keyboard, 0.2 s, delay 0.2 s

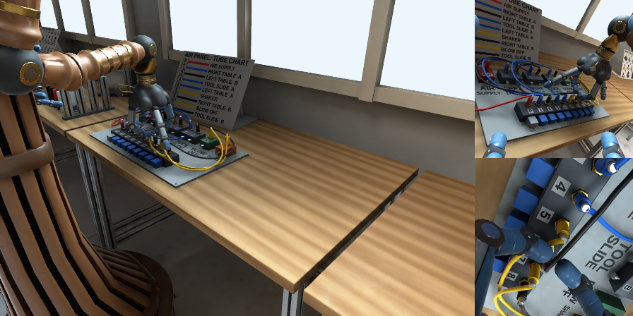R -286 431 1055, 0 100 0, 87 0 49, 11, tips 0 -15 162, 143 0 160, 0 15 162, -143 0 160. L -665 261 1172, 98 -2 19, 5 -95 -32, 195, tips 0 110 179, 110 0 179, 0 -109 179, -109 0 179. Camera 505, 0 44 90, 100 0 0

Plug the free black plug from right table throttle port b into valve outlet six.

R> a1 r2 w1 z3
